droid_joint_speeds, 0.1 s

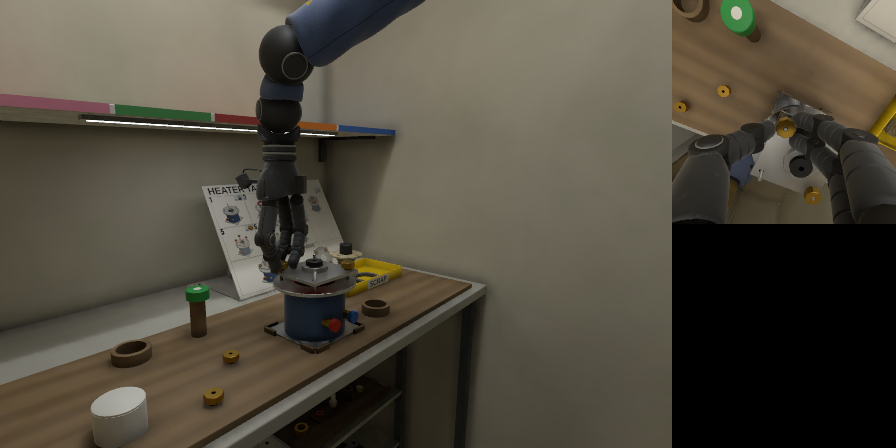R joints 117 14 -143 81 -47 32 -134, 919 -152 156, 0 0 -100, 37 -93 0, 19, tips 0 -22 177, 15 21 178, -15 17 178. Torso joints 723. Base. Camera 369 310 344, 66 -73 -17, -74 -67 1

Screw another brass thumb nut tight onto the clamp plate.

[-0.16, 0.11, 0.28, -0.08, -0.31, -0.13, 0.25, 1.00, 0.000, -0.013, 0.007, 0.000, 0.000, 0.000, 0.000, 0.000, 0.000, 0.020, 0.000, 0.000, 0.00]
